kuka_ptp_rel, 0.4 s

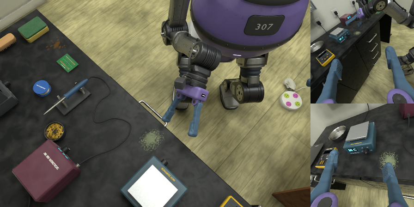R joints 0 3 -11 132 -29 -77 -112, 485 -286 119, 81 -35 -47, -58 -58 -57, 100. L joints 29 29 -20 111 -84 78 -47, 444 86 194, 0 -92 -38, -100 1 -3, 100. Torso joints 165. Camera 723 -368 820, -40 2 -92, 1 100 1

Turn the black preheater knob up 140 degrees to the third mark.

END
